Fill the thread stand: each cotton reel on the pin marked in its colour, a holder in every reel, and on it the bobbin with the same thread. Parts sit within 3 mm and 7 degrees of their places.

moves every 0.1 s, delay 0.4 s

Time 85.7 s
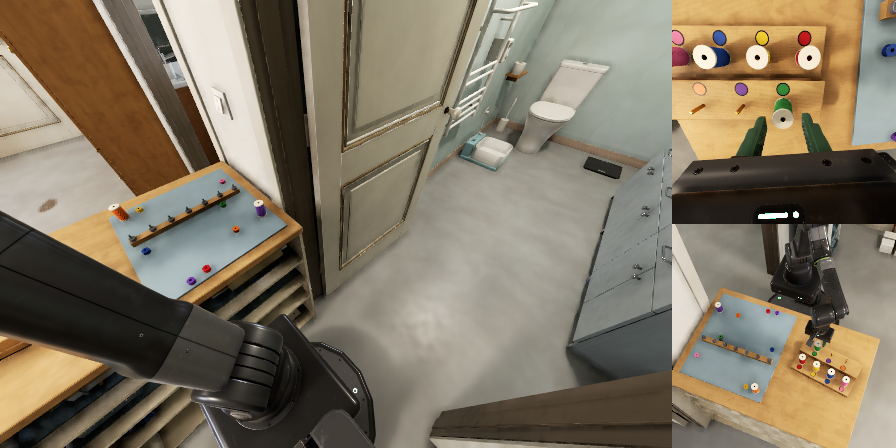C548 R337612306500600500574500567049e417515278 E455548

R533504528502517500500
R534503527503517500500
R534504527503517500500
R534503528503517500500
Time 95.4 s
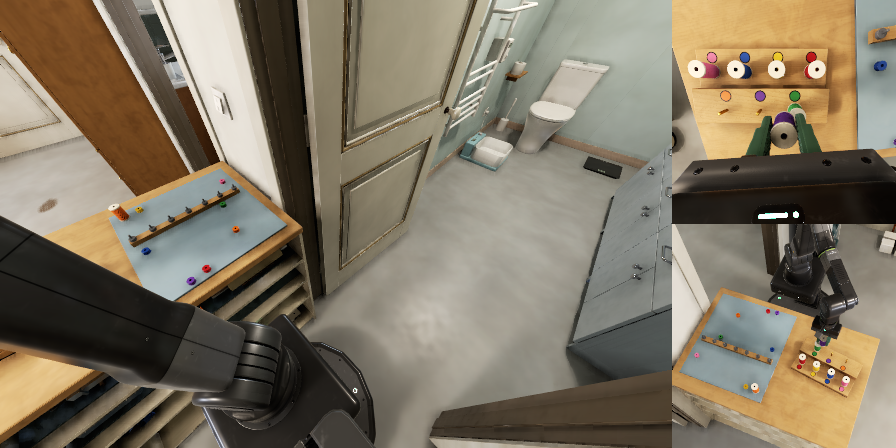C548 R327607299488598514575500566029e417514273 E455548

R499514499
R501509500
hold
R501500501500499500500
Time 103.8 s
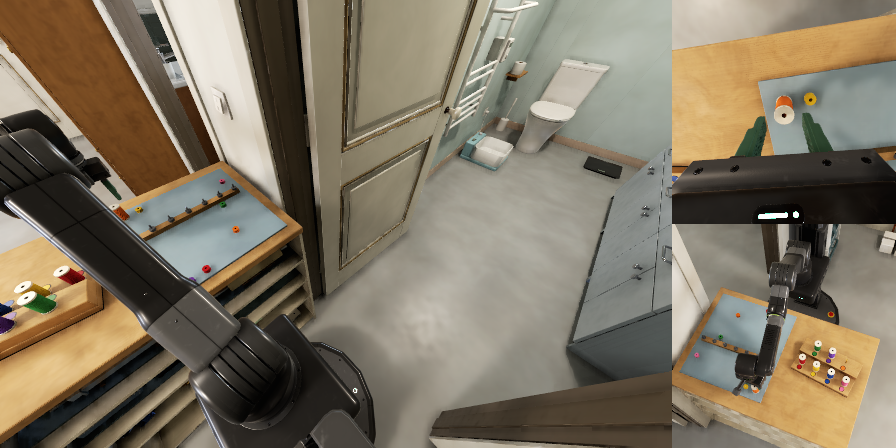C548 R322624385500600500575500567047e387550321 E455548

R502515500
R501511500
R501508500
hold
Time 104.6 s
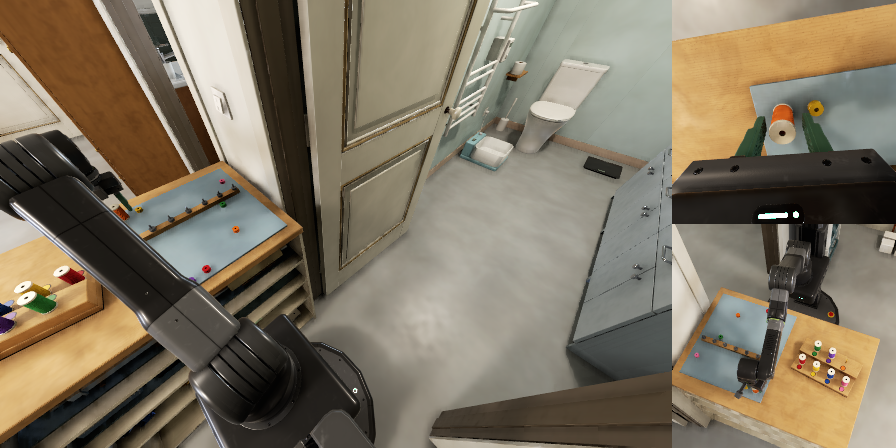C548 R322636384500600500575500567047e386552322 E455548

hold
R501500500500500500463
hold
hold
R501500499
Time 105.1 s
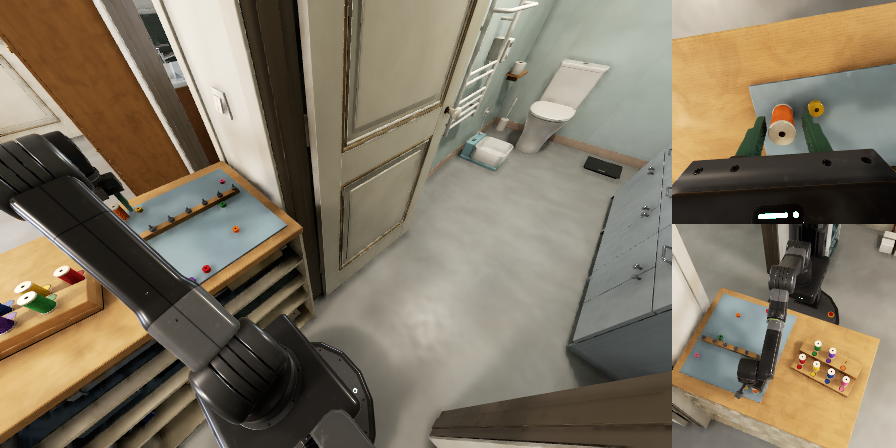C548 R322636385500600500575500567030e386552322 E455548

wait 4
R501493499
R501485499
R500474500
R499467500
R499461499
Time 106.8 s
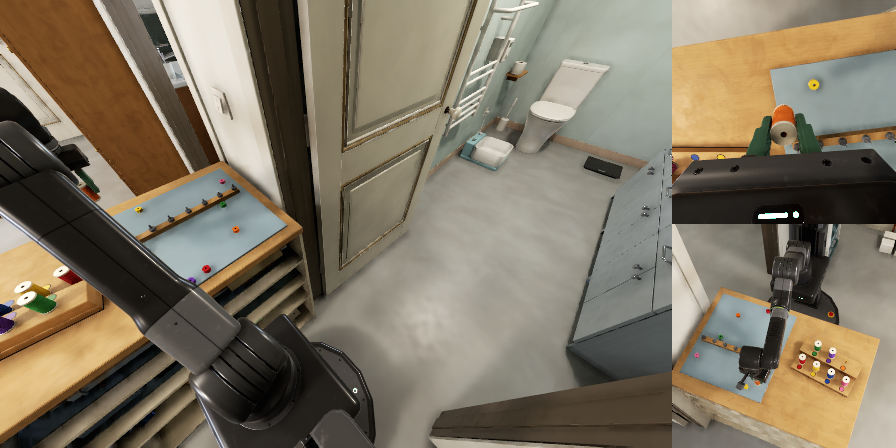C548 R320607373500600500575500567029e389543314 E455548

R497498453
R496498453
R496497454
R495498453
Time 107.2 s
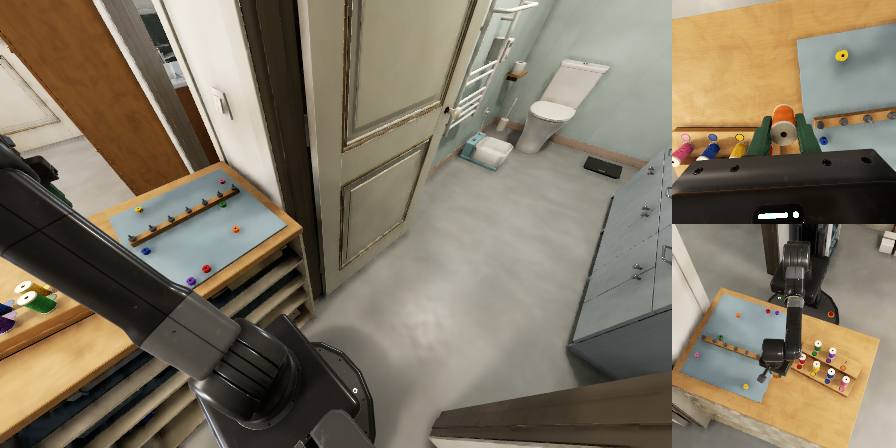C548 R317607355500600500575500567029e393534302 E455548

R494498452
R494498451
R494499451
R494500453
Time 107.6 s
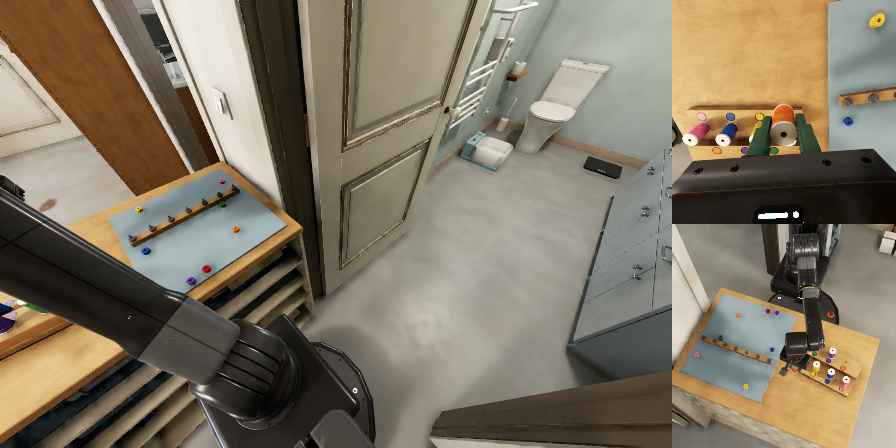C548 R315606335500600500575500567029e395529292 E455548

R494500455
R495500454
R495499453
R495499457
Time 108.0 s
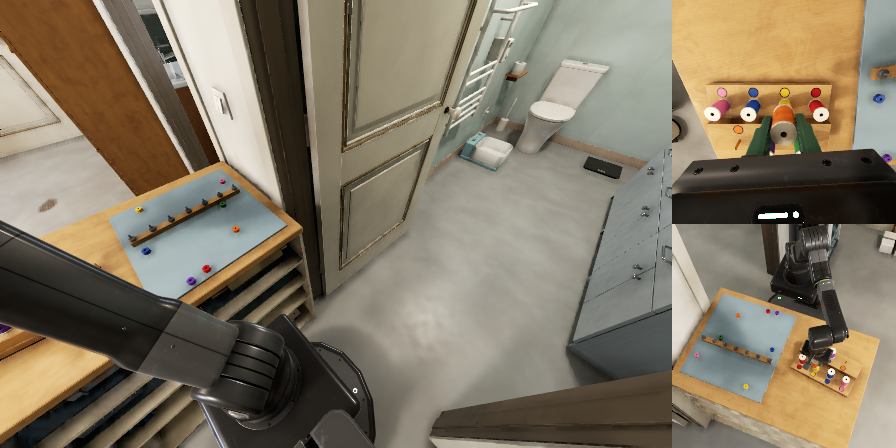C548 R312606314500600500575500567029e396526283 E455548

R495500463
R498506470
R500513476
R500516484
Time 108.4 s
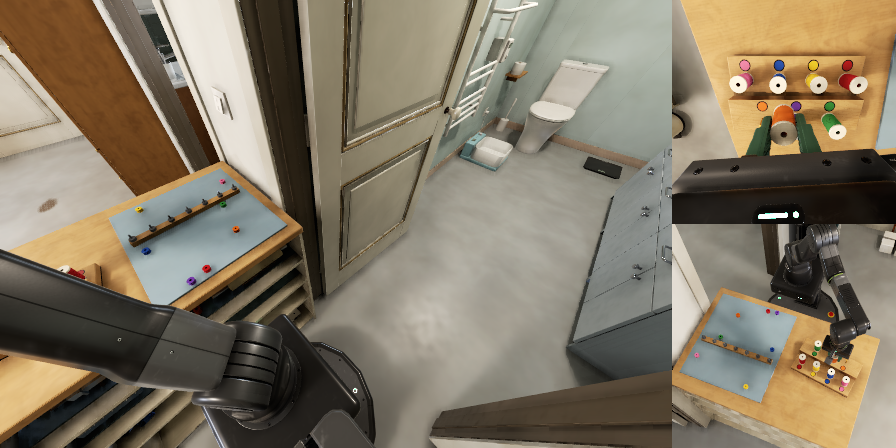C548 R309606294500600500575500567029e397526275 E455548

R500516491
R501513497
R501508500
R501503501
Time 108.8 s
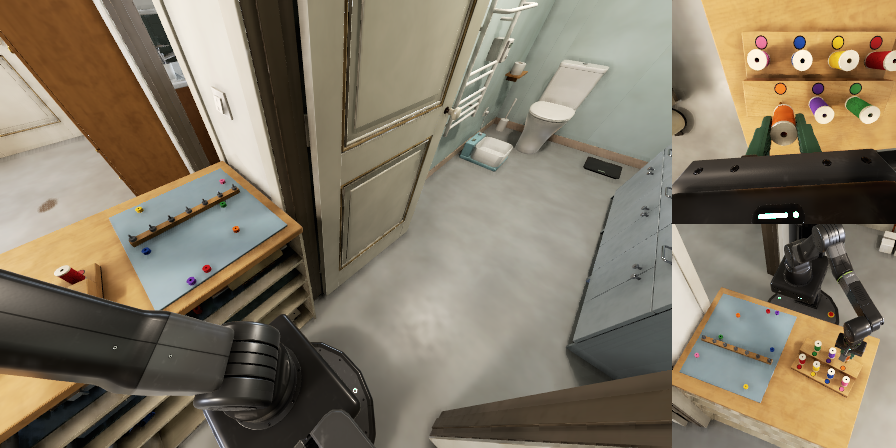C548 R308611284500600500575500567029e395526270 E455548

hold
hold
hold
hold
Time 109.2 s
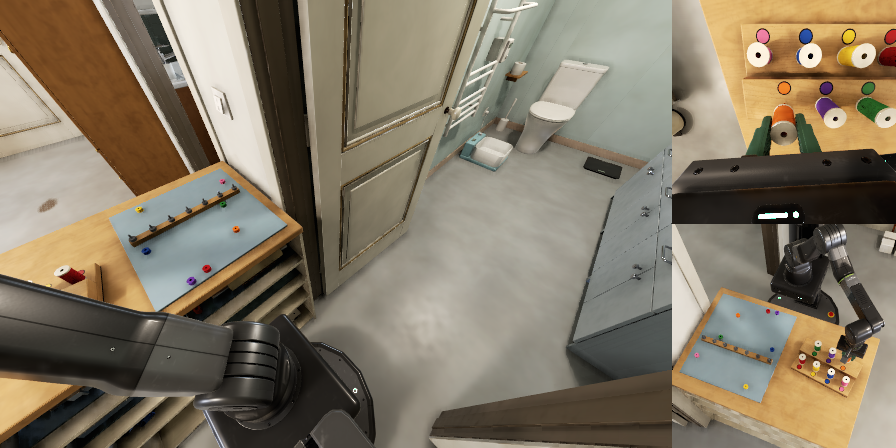C548 R307616283500600500575500567029e394527270 E455548

hold
hold
R502499500
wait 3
R502500499
hold
R502500500
R501500501
R501501501
R501503501
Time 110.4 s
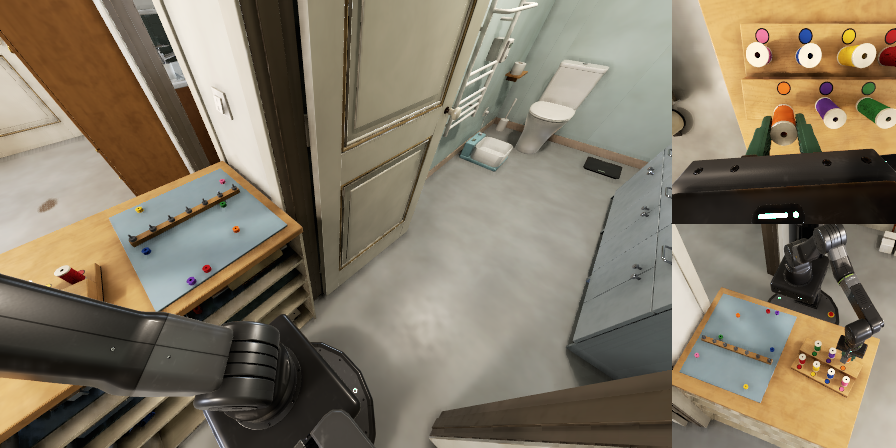C548 R308616283500600500575500567029e394527270 E455548

R501504501
R501505501
R501507501
R502507500
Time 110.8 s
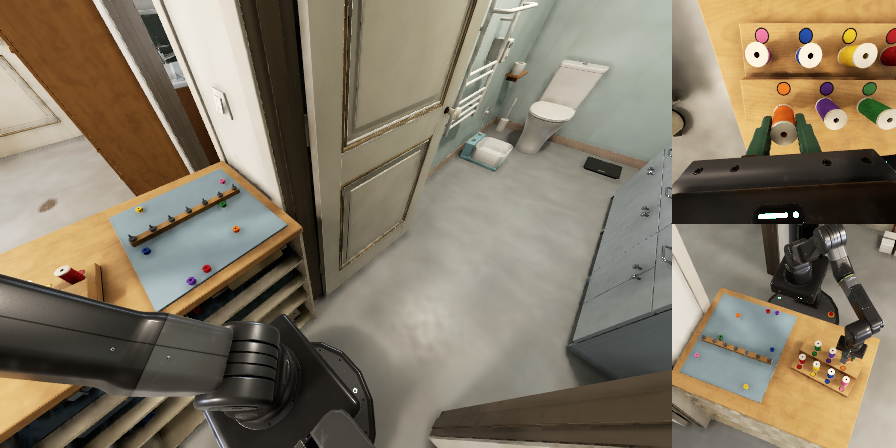C548 R308617283500600500575500567029e394527270 E455548

R502507500
R502507500
R501508500
R502507500
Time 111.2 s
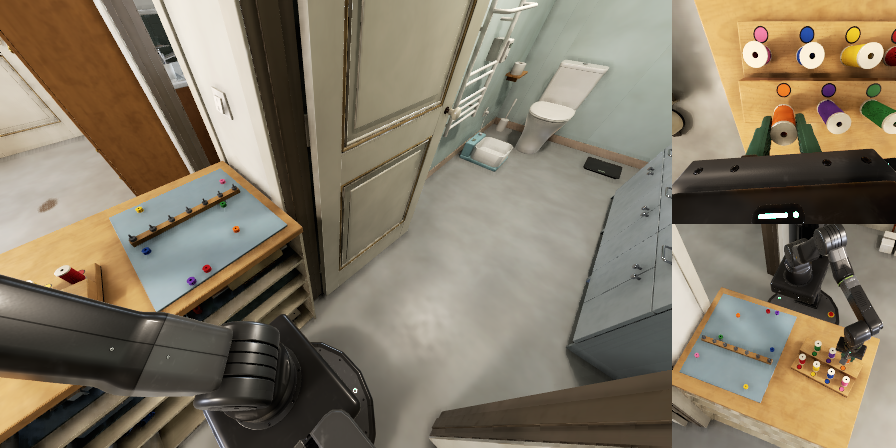C548 R308620283500600500575500567029e393528270 E455548

R502505500
R502503500
hold
R501500500
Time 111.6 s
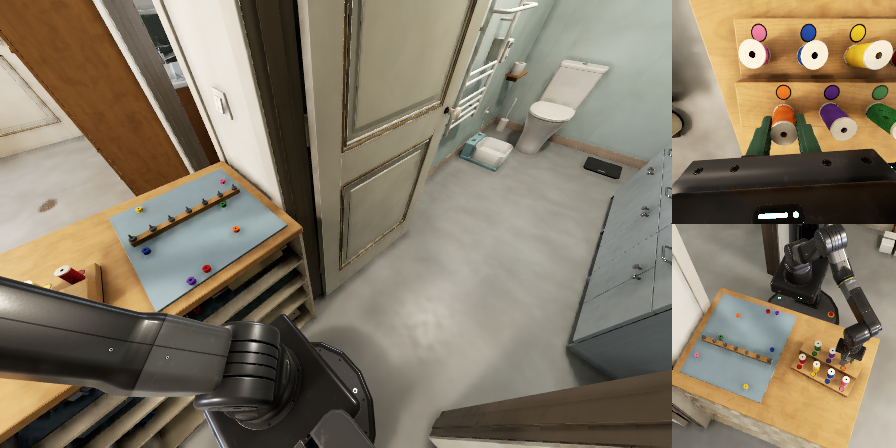C548 R308623283500600500575500567029e392529270 E455548

hold
hold
hold
R502499500500500500515
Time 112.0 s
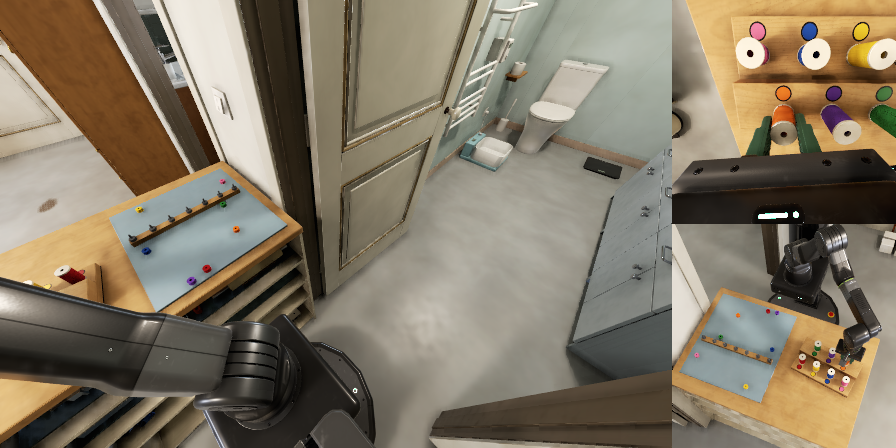C548 R308624283500600500575500567029e392529270 E455548

hold
hold
hold
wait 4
R500491500
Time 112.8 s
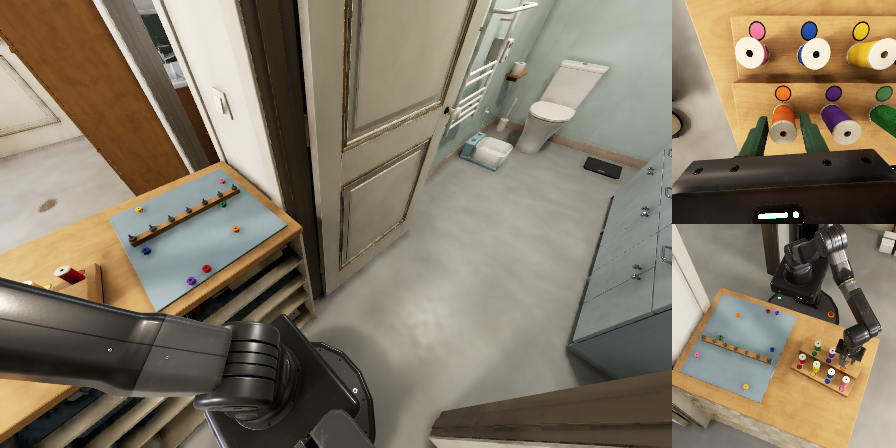C548 R308624283500600500575500567044e392529270 E455548

R500483501500500501490
R503474502
R506469505
R511472518
R517480531
R521490540
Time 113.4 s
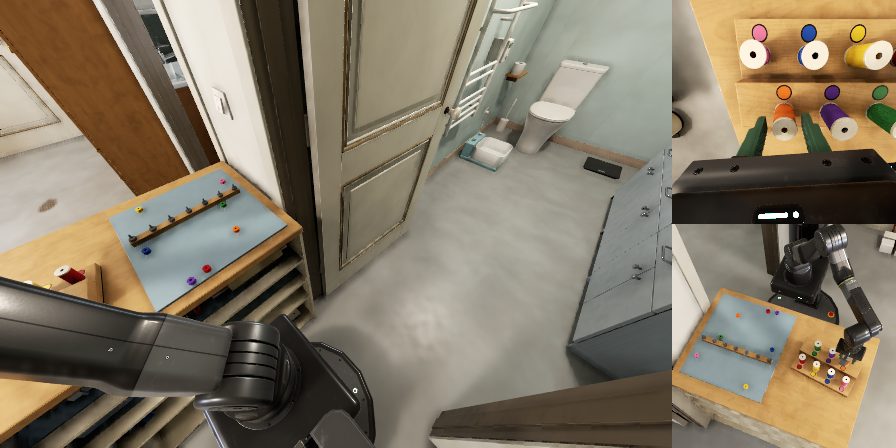C548 R308620283500600500575500567044e394527270 E455548

R522497543
R522500544
R524500543
R525501543
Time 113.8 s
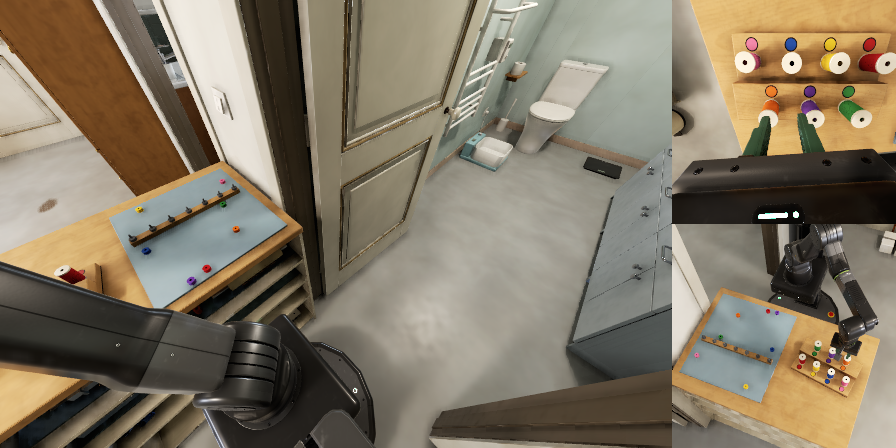C548 R313610293499600500575501567034e400523275 E455548

R525501543
R525502544
R525504545
R524506546
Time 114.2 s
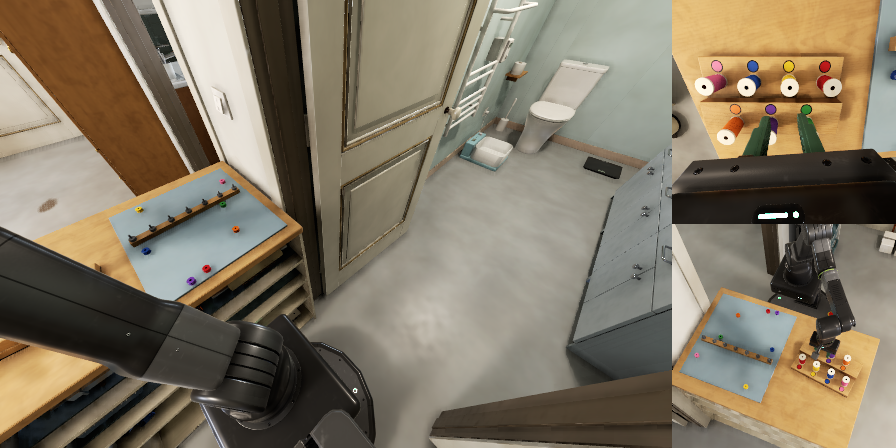C548 R322610311499600500575501567034e405521282 E455548

R523509545
R523511544
R523512541
R521513537
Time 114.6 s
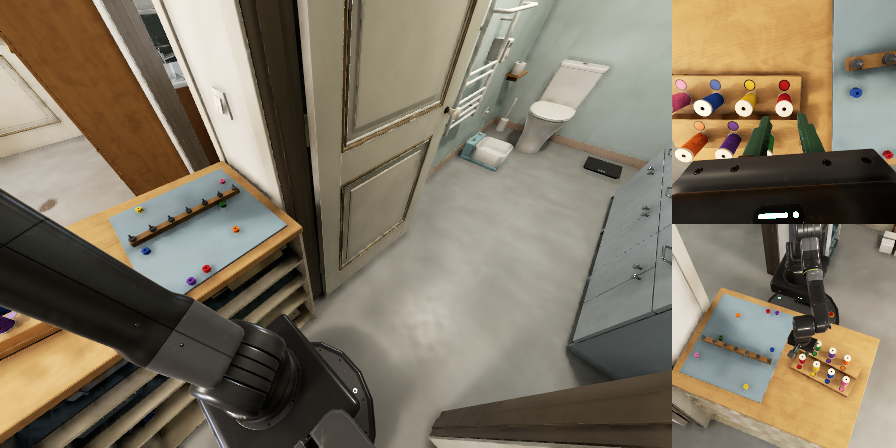C548 R333612331499600500575501567034e408520290 E455548

R518516531
R513522523
R508526515
R504525507
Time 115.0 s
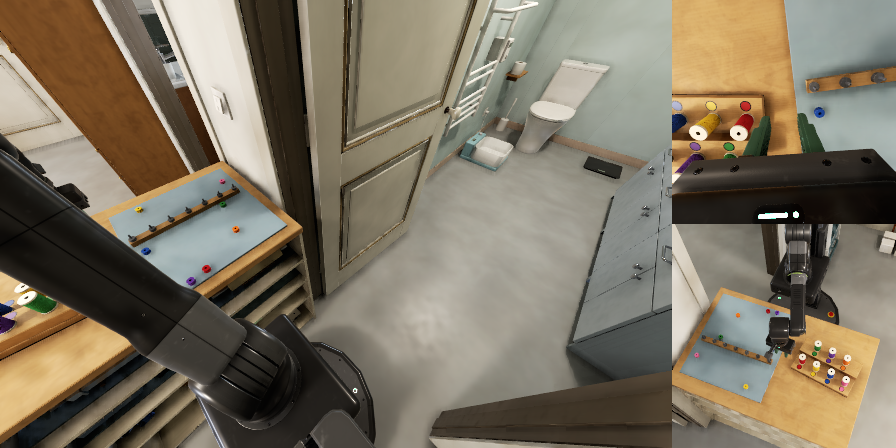C548 R342617349499600499575501567034e409522298 E455548

R502521502
R501515499
R501510499
hold
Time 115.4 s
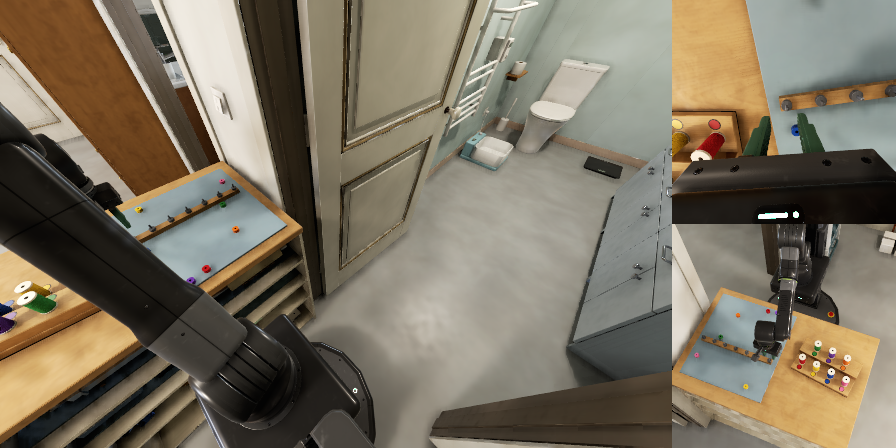C548 R347627358500600500575501567034e407525303 E455548

R501501500
hold
hold
hold
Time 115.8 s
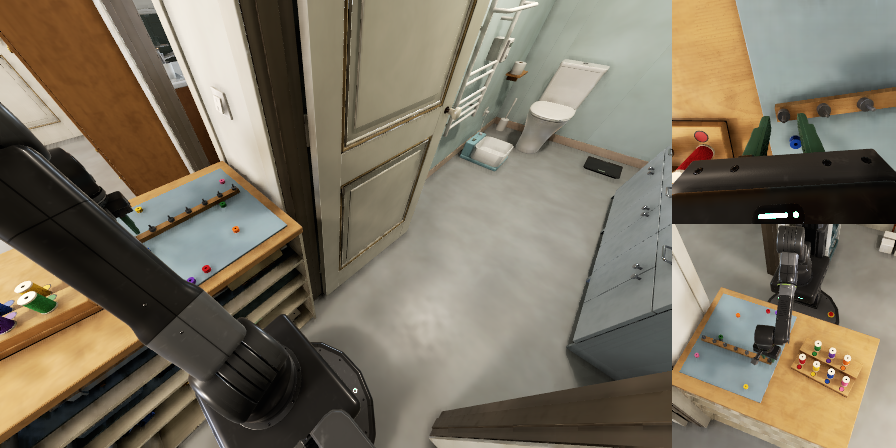C548 R347633358500600500575500567034e405526304 E455548

hold
R500499499
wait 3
R501504500
R501507500
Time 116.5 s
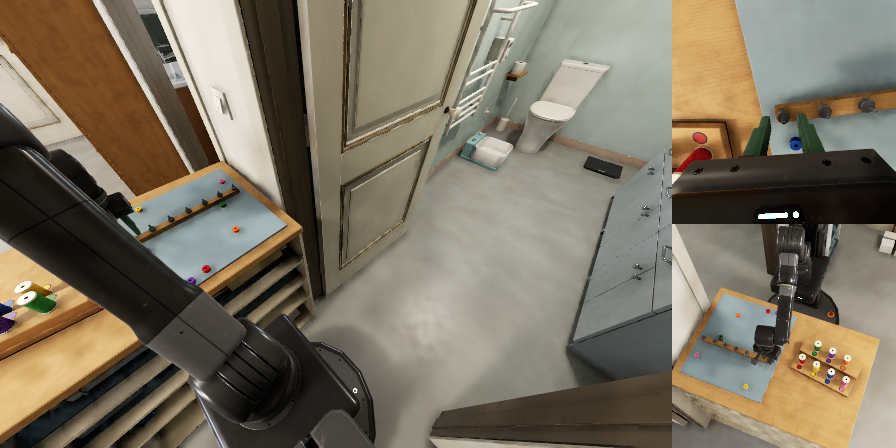C548 R347633358500600500575500567034e405526304 E455548

R500508501
R501506501
R501504500
hold
hold
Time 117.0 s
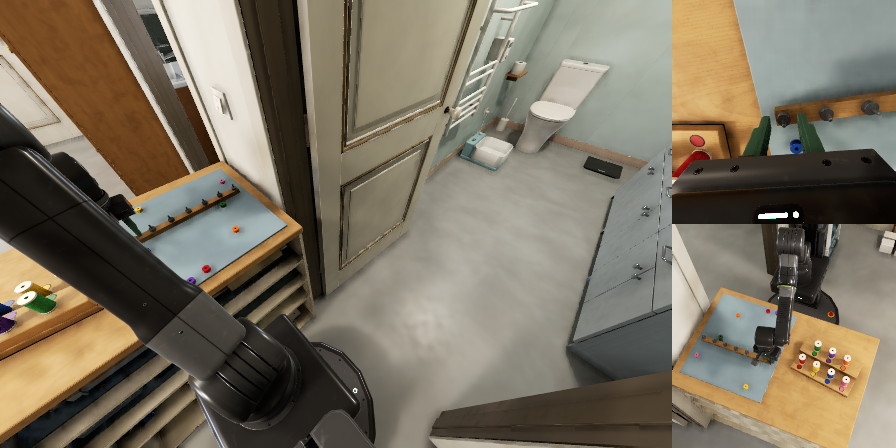C548 R346636359500600500575500567034e404527305 E455548

R501499500500500500466
hold
hold
hold
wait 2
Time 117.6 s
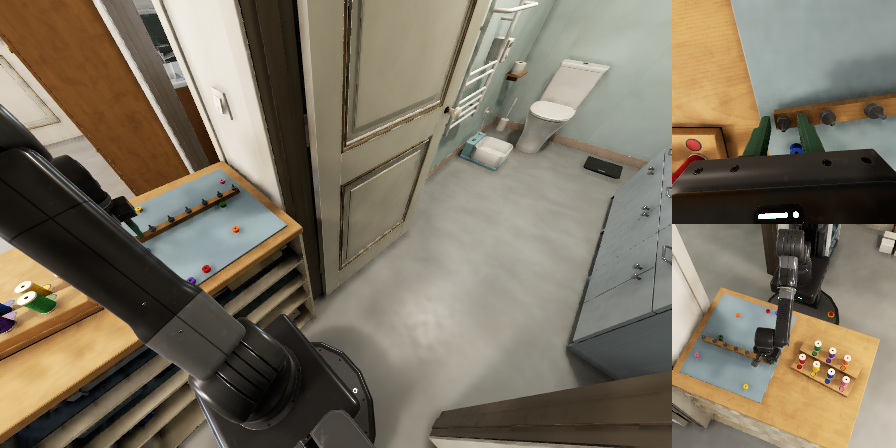C548 R347637359500600500575500567034e403528306 E455548

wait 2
R501498500
R501496500
R501493500
R501492500
R501491500
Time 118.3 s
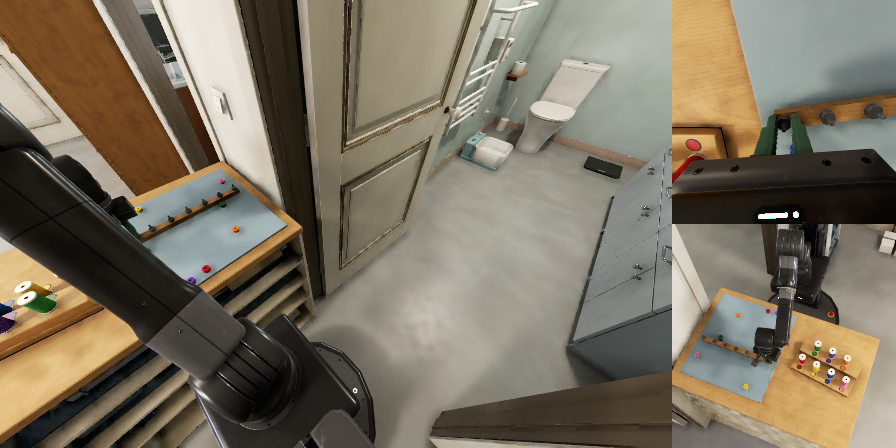C548 R347637359500600500575500567017e403528306 E455548

R501489500
R501484500
R501479499
R500472496
